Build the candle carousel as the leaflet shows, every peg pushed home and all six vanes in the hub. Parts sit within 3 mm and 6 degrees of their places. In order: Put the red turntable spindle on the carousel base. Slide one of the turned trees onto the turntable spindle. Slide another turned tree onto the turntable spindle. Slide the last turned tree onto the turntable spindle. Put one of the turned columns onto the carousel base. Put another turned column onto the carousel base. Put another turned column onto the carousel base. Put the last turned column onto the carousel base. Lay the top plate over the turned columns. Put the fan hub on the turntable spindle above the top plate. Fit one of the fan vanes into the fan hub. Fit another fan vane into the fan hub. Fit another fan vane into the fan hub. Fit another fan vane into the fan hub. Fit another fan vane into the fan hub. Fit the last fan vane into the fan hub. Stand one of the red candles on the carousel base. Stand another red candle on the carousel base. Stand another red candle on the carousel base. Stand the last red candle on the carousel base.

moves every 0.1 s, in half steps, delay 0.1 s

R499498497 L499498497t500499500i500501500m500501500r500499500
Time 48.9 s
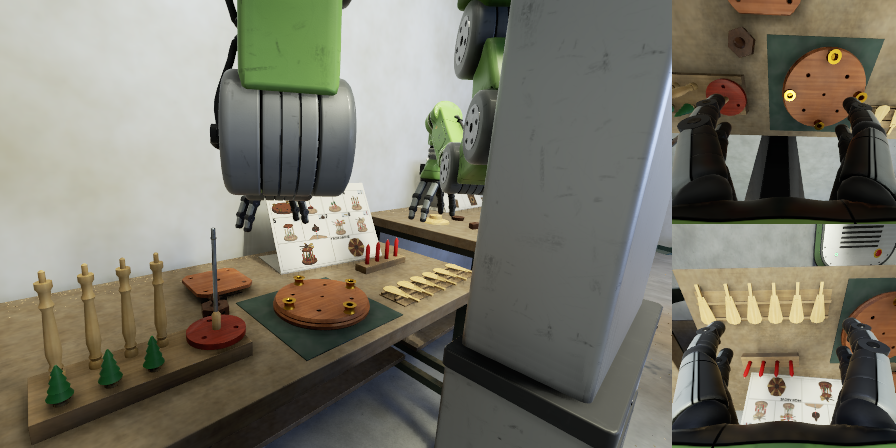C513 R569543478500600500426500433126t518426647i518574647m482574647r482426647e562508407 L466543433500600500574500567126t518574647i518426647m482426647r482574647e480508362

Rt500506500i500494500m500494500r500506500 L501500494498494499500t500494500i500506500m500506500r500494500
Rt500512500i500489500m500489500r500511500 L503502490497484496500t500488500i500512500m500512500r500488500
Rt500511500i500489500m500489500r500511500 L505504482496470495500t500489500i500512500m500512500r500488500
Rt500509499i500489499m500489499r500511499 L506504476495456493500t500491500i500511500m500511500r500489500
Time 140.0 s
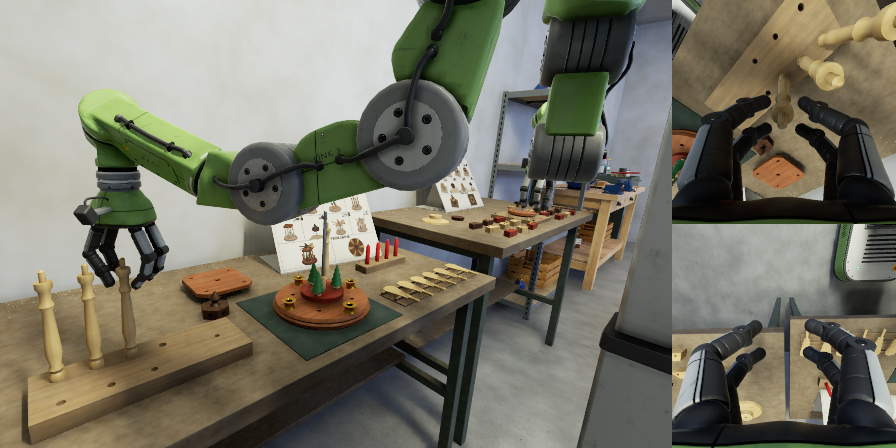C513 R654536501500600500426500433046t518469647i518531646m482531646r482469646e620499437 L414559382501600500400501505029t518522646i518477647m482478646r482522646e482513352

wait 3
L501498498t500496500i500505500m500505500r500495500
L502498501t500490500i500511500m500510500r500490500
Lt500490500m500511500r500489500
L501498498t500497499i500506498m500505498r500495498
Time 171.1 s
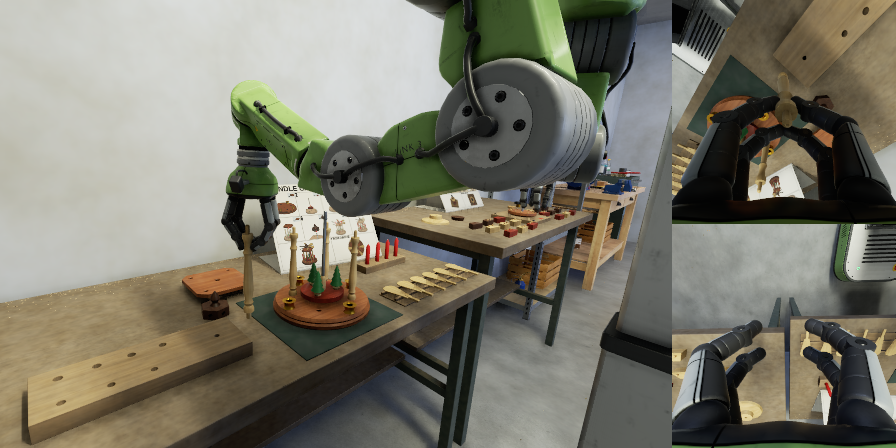C513 R654537502500600500426500433046t518469647i518531646m482531646r482469646e620499437 L465549411497600500401497517008t518513646i518489645m482494643r482506643e512510353

L593498559501514498500e524498515
L592498558501514498500
L585498554503514499500
L575500546502512501500
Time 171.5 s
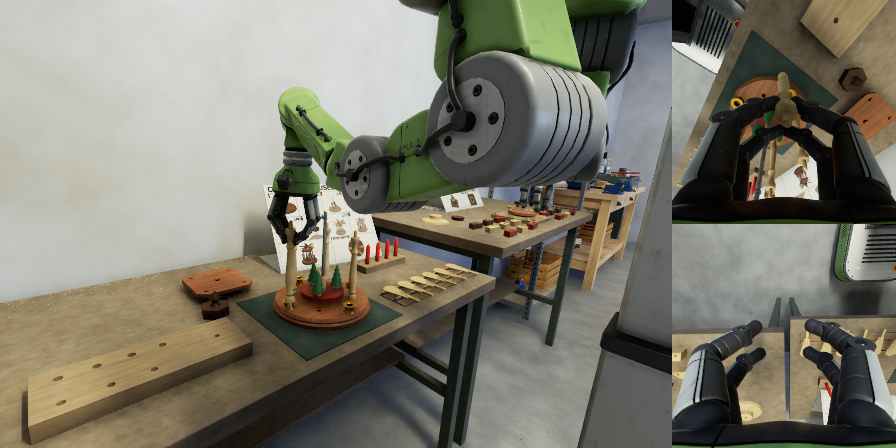C513 R654537502500600500426500433046t518469647i518531646m482531646r482469646e620499437 L484549423498600500404497526008t518513646i518489645m482494643r482506643e517510356

L560508536500510500500
L543514526501506498500
L524522511
L508522502
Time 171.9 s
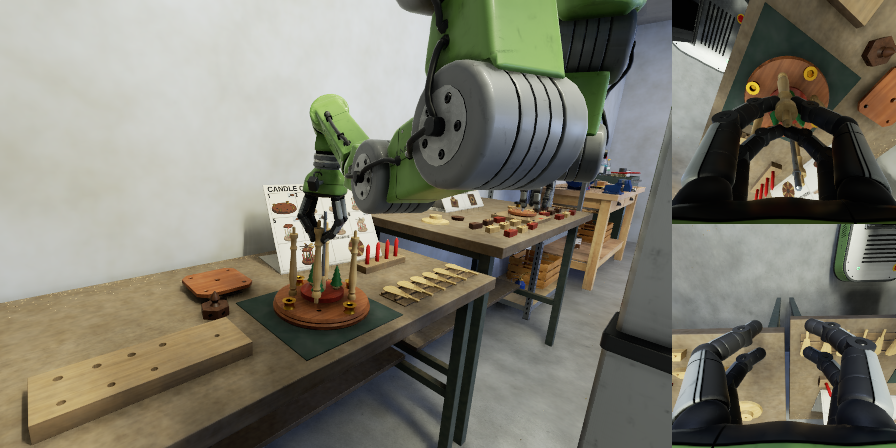C513 R654537502500600500426500433046t518469647i518531646m482531646r482469646e620499437 L495551430497600501405497532008t518513646i518489645m482494643r482506643e519512359

L501514498
L499504497
hold
hold
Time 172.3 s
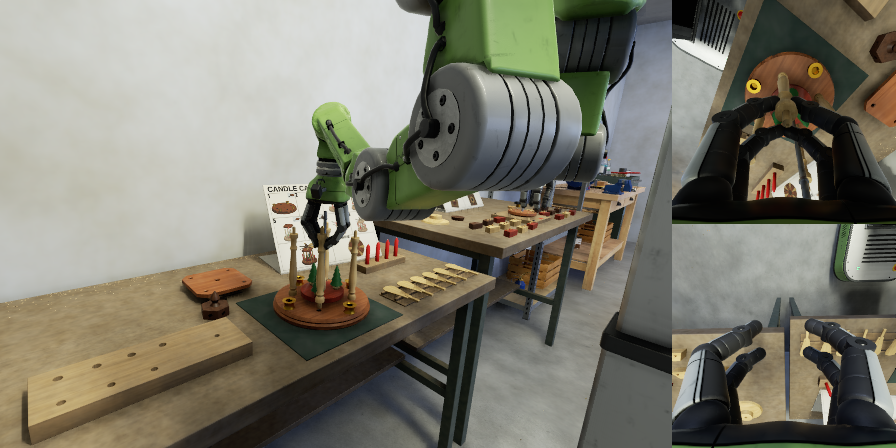C513 R654537502500600500426500433046t518469647i518531646m482531646r482469646e620499437 L495554431498600501405497532008t518513646i518489645m482494643r482506643e519513359

hold
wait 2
L499500497
L497502498
L496504500
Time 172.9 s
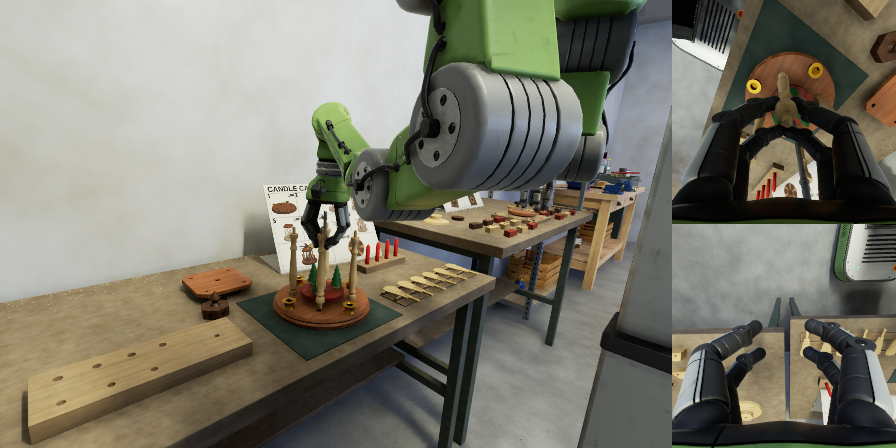C513 R654537502500600500426500433046t518469647i518531646m482531646r482469646e620499437 L495554431498600501405498532008t518513646i518489645m482494643r482506643e519513359

L498506499
L499506497
L499508497
L499510497
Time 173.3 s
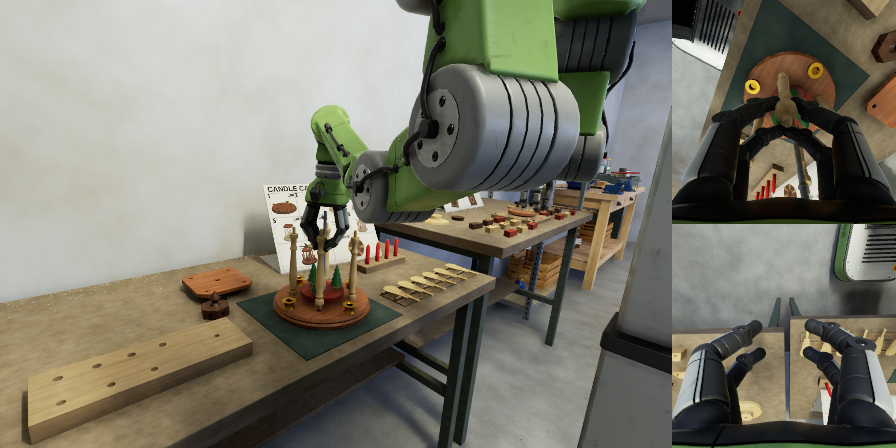C513 R654537502500600500426500433046t518469647i518531646m482531646r482469646e620499437 L495555431498600501405498532008t518513646i518489645m482494643r482506643e519514359

L501510498
L502508497
L502508497
L502508497
